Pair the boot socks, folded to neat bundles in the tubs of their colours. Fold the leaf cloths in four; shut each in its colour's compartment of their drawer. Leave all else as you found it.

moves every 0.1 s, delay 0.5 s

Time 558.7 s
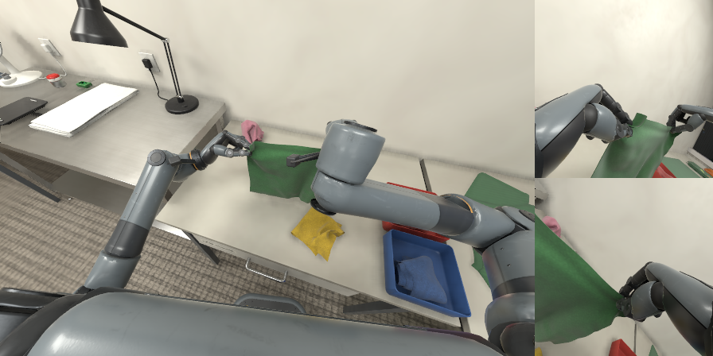C552 R543578332531592526516469594000t519546621i524557625m506544623r486543556e606575274 L485588346597512478475540412000t516462625i524449625m506451624r486457556e410611250 E506552

R501508505499504501500e502491503 L501507504501500500500
R502512509498506501500e503488505 L502511507
R502514511498508501500e500487508 L502513510501500501500
R502512512499508501500e497489509 L502512511502500501500
R502511513499507501500e496493508 L502510512502500501500
R501509514499505501500e497498505 L501509513501500502500
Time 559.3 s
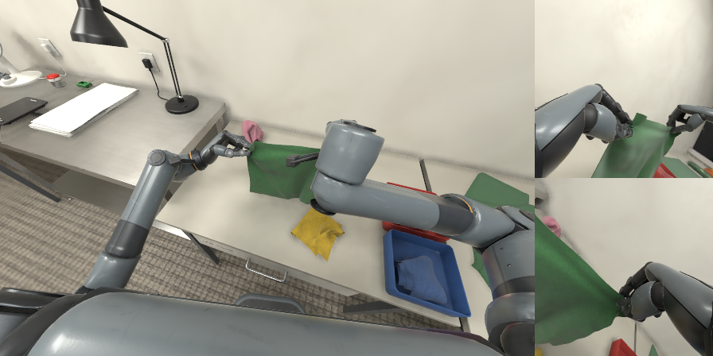C552 R543579332531592525517469594000t519546621i524557625m506544623r486543556e606575275 L485589346597512478475540412000t516462625i524449625m506451624r486457556e410611251 E506552

R501507515500502501500 L501507515502500503500
R501506517501501502500 L501507516502499503500
R502506517 L501506517502499502500
R502505517501501501500 L501506517501499502500
R502505518501501501500 L501506517501499503500
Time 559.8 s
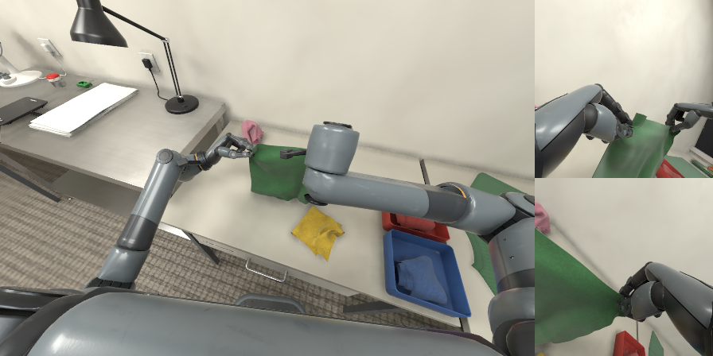C552 R544585338532593519529472591000t519546621i524557625m506544623r486543556e606569278 L486595351597513478474543413000t516462625i524449625m506451624r486457556e414612255 E506552

R502505518 L501507516502499503500
R502506517501500501500 L502507515502499502500
R502507516501499501500 L502507515502499503500
R503508515501499501500 L502507515502499503500
R503508515502499501500e501498500 L502507514502499503500
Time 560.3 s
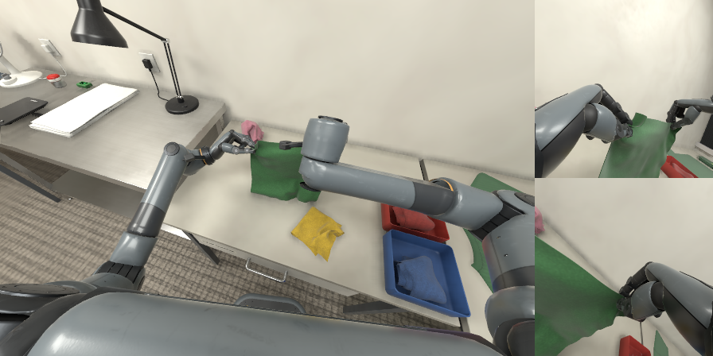C552 R545589347530594518533472590000t519546621i524557625m506544623r486543556e604569280 L487599360596518479473544414000t516462625i524449625m506451624r486457556e416611263 E506552

R503509515502498501500 L502508514502499503500
R503509515 L502509514502499503500
R503510515501499500500 L502509513502500503500
R503509514502499500500 L502508512502500503500
R503508511 L502506510
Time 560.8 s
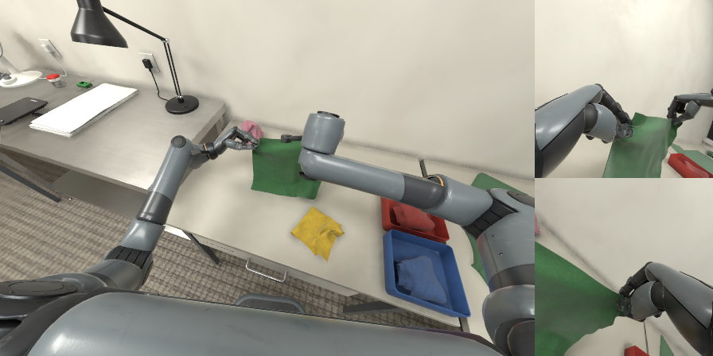C552 R546593356529594519533472590000t520546621i524557625m506544623r486543556e603570281 L488603369595523481472546416000t516462625i524449625m506451624r486457556e419609270 E506552

R502506508501499501500 L502505508501499502500
R501504506 L501504506
hold
hold
hold
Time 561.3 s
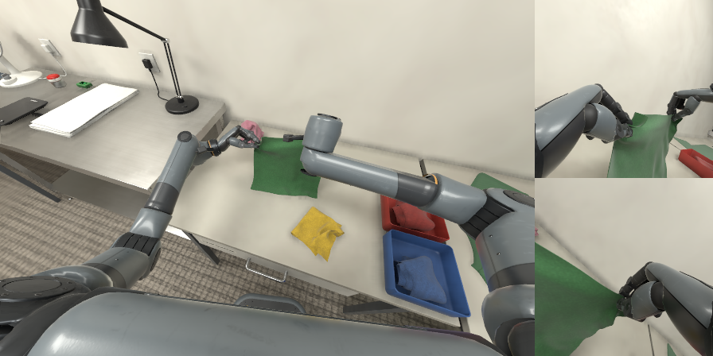C552 R547598364528594522531469590000t520546621i524557625m506544623r486543556e602570281 L489608376594529482470548417000t516462625i524449625m506451624r486457556e423607277 E506552

hold
hold
R501500500
R501501501501500500500 L500502501501500501500
R501505505501499500500 L500505503502499502500
R501509509502497500500 L500508505502499503500
